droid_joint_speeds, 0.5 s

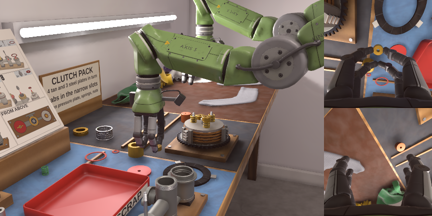R joints 23 -32 81 62 123 144 49, 416 -336 141, 0 0 -100, 63 78 0, 126, tips 18 -74 147, 18 74 146, -18 74 146, -18 -74 147. L joints -16 -10 57 53 43 -124 -31, 489 78 51, 0 0 -100, 0 100 0, 18, tips 18 17 146, 18 -17 146, -18 -7 143, -18 6 142. Torso joints 777. Base. Camera 247 833 391, 25 -92 -29, -96 -26 -1

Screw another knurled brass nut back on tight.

[0.00, 0.00, 0.00, 0.00, 0.00, 0.00, 0.00, 0.00, 0.000, 0.000, 0.000, 0.000, 0.000, 0.000, 0.000, 0.000, 0.000, 0.000, 0.000, 0.000, 0.00, -0.10, 0.39, -0.13, 0.18, -0.27, 0.81, 0.97, 0.000, 0.000, 0.000, 0.000, 0.000, 0.000, 0.000, 0.000, 0.000, 0.000, 0.000, 0.000, 0.000, 0.000, 0.000, 0.000]
